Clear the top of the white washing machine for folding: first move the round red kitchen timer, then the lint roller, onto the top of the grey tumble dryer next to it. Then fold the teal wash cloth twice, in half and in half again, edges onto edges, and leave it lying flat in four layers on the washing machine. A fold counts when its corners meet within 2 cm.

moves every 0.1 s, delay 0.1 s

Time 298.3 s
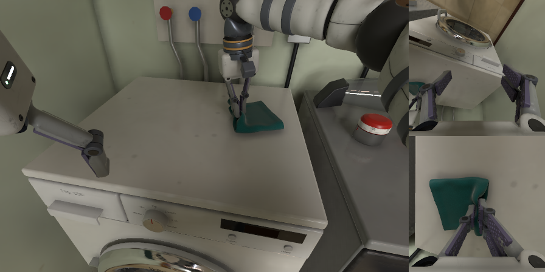C536 R522568375512599502402512485006e560515324 L459540288492594533403500477099e407503236

R499501504
R498503508
R497506508e492507504
R497509505500500500540
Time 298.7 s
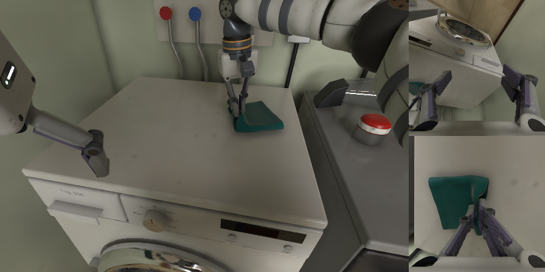C536 R522569377512599501402512485006e558516324 L459540288492594533403500477099e407503236

hold
hold
R500500500
hold
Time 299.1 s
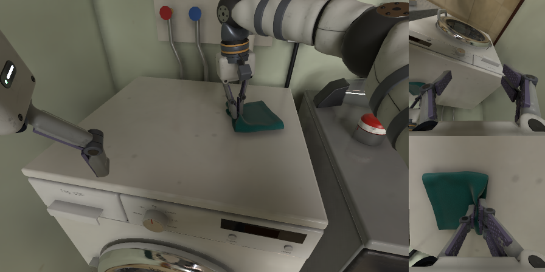C536 R521571378512599501402512485006e557518325 L459540288492594533403500477099e407503236

hold
hold
hold
R499498500
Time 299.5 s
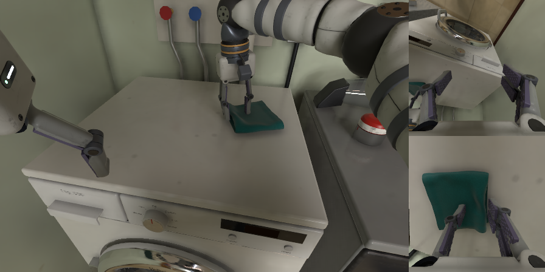C536 R521571378512599501402512485046e557518325 L459540288492594533403500477099e407503236

R498490500
R496481500
R495477499
R495478499
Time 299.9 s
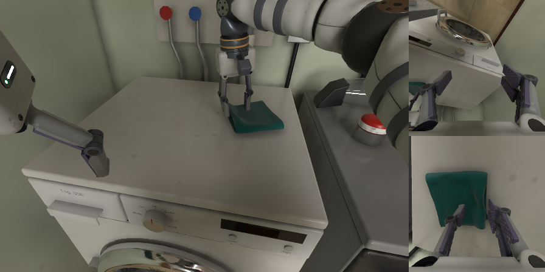C536 R521567378512599501402512485046e556516324 L459540288492594533403500477099e407503236

R497486500
R499495500
hold
hold
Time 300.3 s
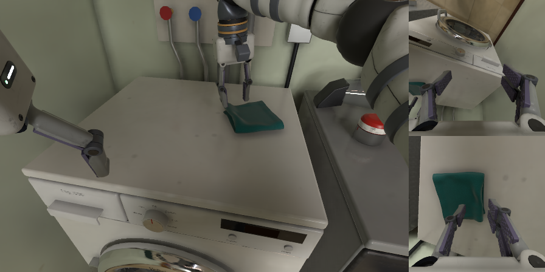C536 R519561377512599501402512485046e553513324 L459540288492594533403500477099e407503236

R508499505503497502503
R516497511505493504507
R525496516508489506500
R529496519509487507512
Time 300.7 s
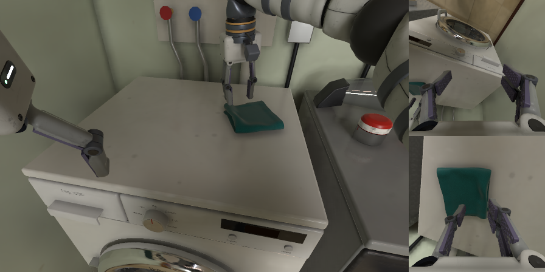C536 R524560380508599506403509479046e558513323 L459540288492594533403500477099e407503236

R532496520510485508500e540509492
R531497520510485508509e537511491
R531498520511486508500e534513492
R532499521511486508503
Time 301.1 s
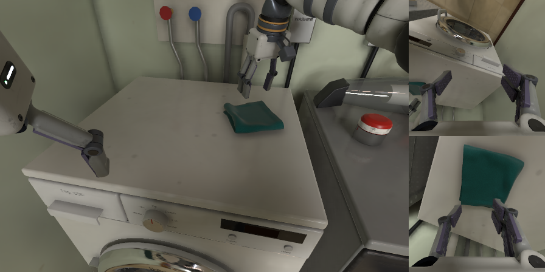C536 R536559389494598521408502460063e572516321 L459540288492594533403500477099e407504236

R532500521511486508500
R532500520511486508503
R530501519510486508500
R528502518510487507500
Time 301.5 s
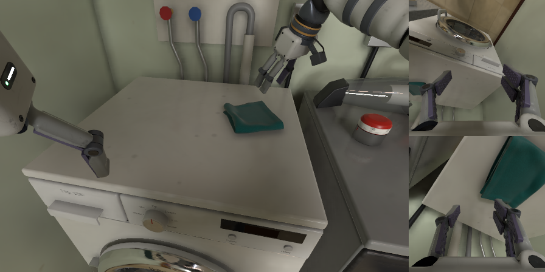C536 R549559397477592532418499442069e583521317 L459540288492594533403500477099e407504236

R522501515508490505500
R516501510506493503500
R507500505
hold
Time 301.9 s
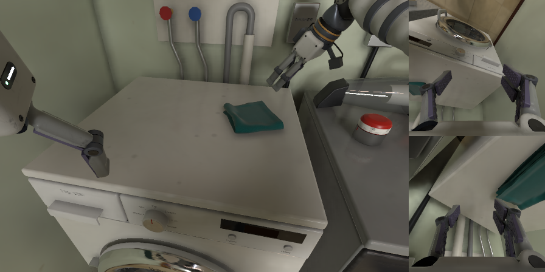C536 R557559402466587536427500432069e586524316 L459540288492594533403500477099e407503236

R500500501
R500500500500500500500
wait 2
R492501495498503499497
R484502490495507497491
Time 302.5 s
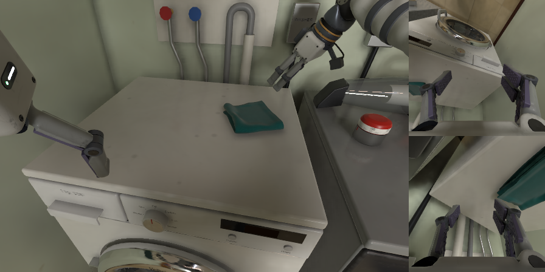C536 R558559402466587536427500431069e587524316 L459540288492594533403500477099e407503236

R475503484491510496500
R470503480489512495485
R467504477488513494500
R467504477487513494489e480493509
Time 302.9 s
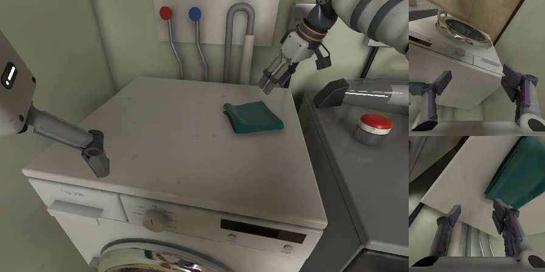C536 R548561396475592531419498442058e585522316 L459540288492594533403500477099e407503236

R466504477487514494500
R466504477487514494494
R465503476487514494500
R466504476487513494494
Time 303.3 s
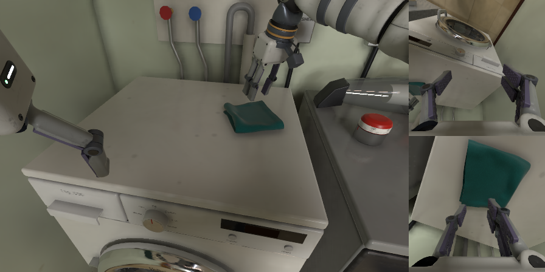C536 R535562387489598519408497460040e576518320 L459540288492594533403500477099e407503236

R468505478488512495500
R471507481489511496500
R478512487493508497500
R487517493496504498500
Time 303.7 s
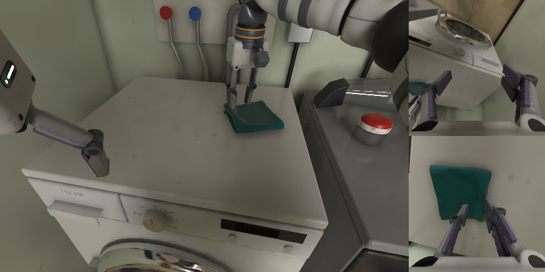C536 R522564378498600503403499477034e564515323 L459540288492594533403500477099e407503236

R494518498
R498516500
R500510500
hold
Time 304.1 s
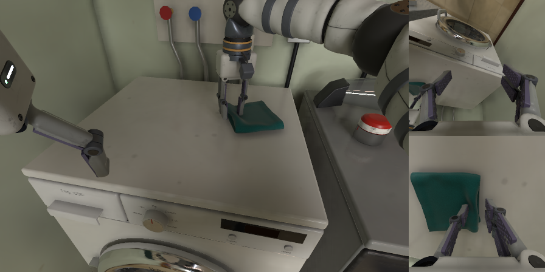C536 R518571376500600500402500481034e560517324 L459540288492594533403500477099e407503236

hold
hold
R500501500500500500491
hold
hold
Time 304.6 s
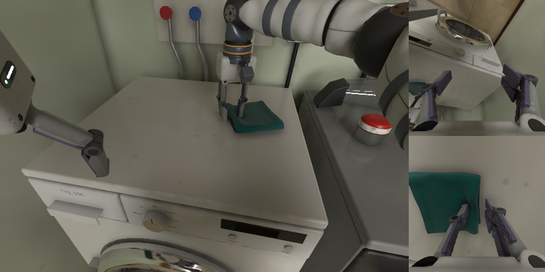C536 R518571376500600500402500481034e561517324 L459540288492594533403500477099e407503236

hold
R500500500500500501492
R502500501
R504500501500500500492
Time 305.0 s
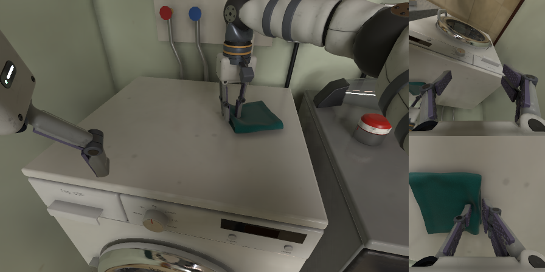C536 R518572376500600500402500481017e561518324 L459540288492594533403500477099e407503236

R505500501
R505500501500500500495
R505500501
R505500500
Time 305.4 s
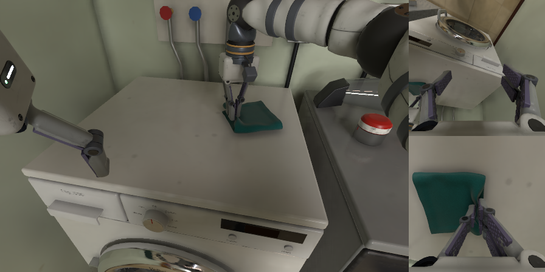C536 R520572377500600500402500481005e562518324 L459540288492594533403500477099e407503236

hold
hold
hold
R500497500e501503502
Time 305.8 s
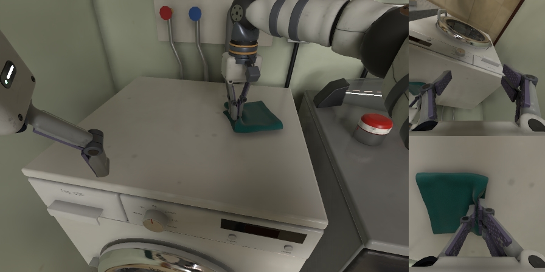C536 R521571377500600500402500481004e563518324 L459540288492594533403500477099e407503236

R500494499e501502500
R500494497
R500495495
R500497494
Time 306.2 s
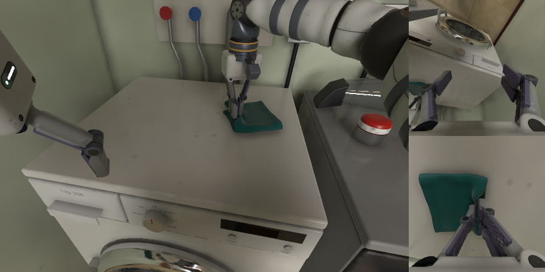C536 R521570376500600500402500481004e564518324 L459540288492594533403500477099e407503236

R500499493
R499500494
R499501495
hold
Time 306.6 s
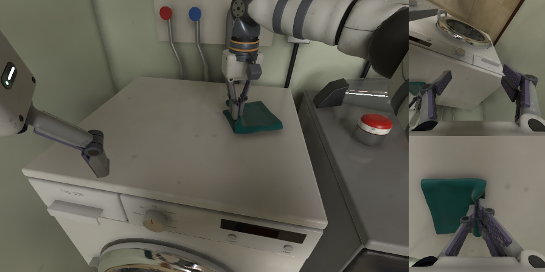C536 R521569374500600500402500481004e566518323 L459540288492594533403500477099e407503236

hold
hold
R501502499
R501504498500500500512
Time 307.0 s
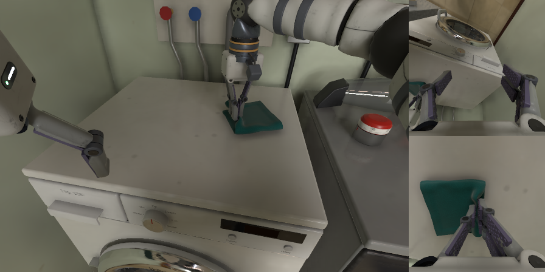C536 R521569373500600500402500481004e566518323 L459540288492594533403500477099e407503236

R500503498
R498501499500500500528
R497500499
R496499499500500500538
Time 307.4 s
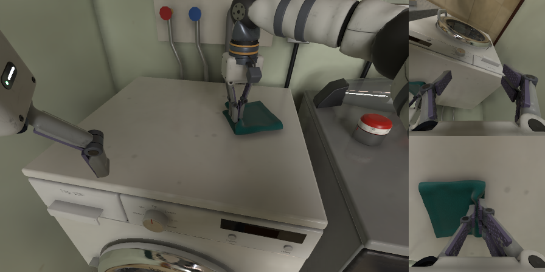C536 R521570372500600500402500481009e567518323 L459540288492594533403500477099e407503236

R496498499
R497496500
R498492500
R499487500
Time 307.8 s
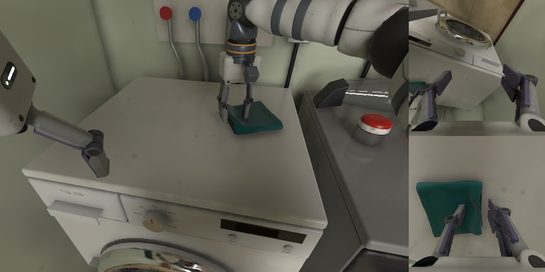C536 R519570372500600500402500481046e566517323 L459540288492594533403500477099e407503236

R500483500
R500481500
R500483500
R499485500
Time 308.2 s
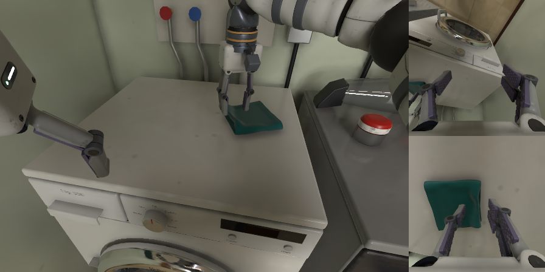C536 R519563372500600500402500481046e564515323 L459540288492594533403500477099e407503236

R500491500
hold
hold
hold
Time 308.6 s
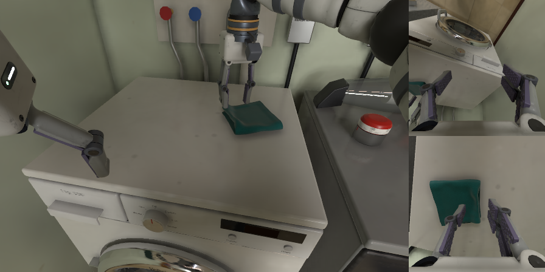C536 R519559372500600500402500481046e563513322 L459540288492594533403500477099e407503236

R507499506503497501505
R516497513506493503513
R524496519508490504500
R529496523510488505521
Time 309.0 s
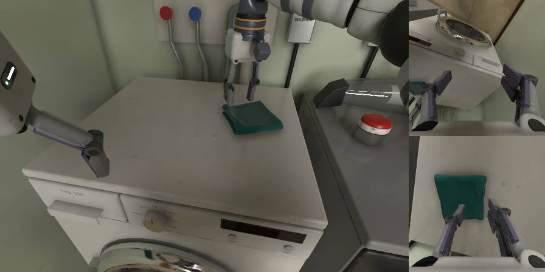C536 R523558375497600505403498474046e566513322 L459540288492594533403500477099e407503236

R531496525511488506500e528511493
R533497526512487506518
R533499526512487505500
R531499525512487505500
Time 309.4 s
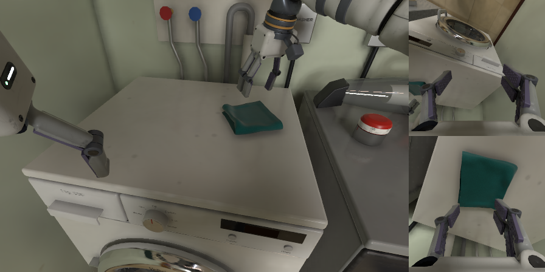C536 R536557386487597519410496457070e577517319 L459540288492594533403500477099e407503236

R532501525512487506500
R532502526512487506500
R531504525512488505500
R527504522511490505500
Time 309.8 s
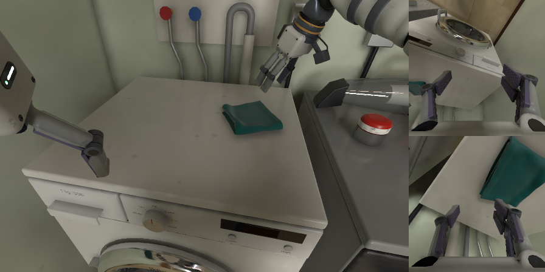C536 R549558396474592530420497440070e584521317 L459540288492594533403500477099e407503236

R521504517508492504500
R515502512506494503500
R507501507
hold
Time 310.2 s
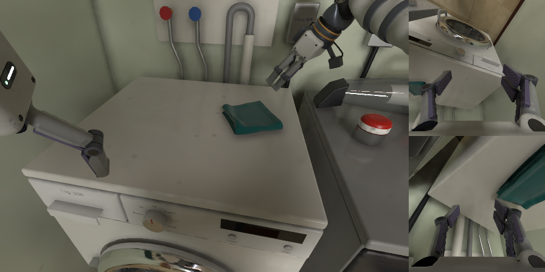C536 R557559402465587536427499431070e586524316 L459540288492594533403500477099e407503236

hold
R500500500
hold
R500493496500501499511
R499481489499502499500
